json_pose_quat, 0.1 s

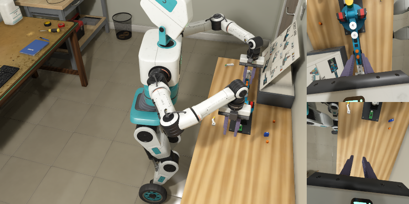R 400 -420 1064, 0 0 -100, 98 -17 0, 35. L 539 82 980, 0 0 -100, -99 17 0, 29. Base. Camera 211 -1396 2110, -12 74 -67, 99 13 -4
{"right": {"position": [0.400, -0.420, 1.064], "rotation": [0.001, 0.766, 0.643, 0.002], "gripper": 0.035}, "left": {"position": [0.539, 0.082, 0.980], "rotation": [0.000, -0.644, 0.765, 0.001], "gripper": 0.029}, "base": [0.000, 0.000, 0.000]}

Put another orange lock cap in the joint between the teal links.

{"left": {"rotation": [0.001, -0.645, 0.764, 0.001], "gripper": 0.039}}
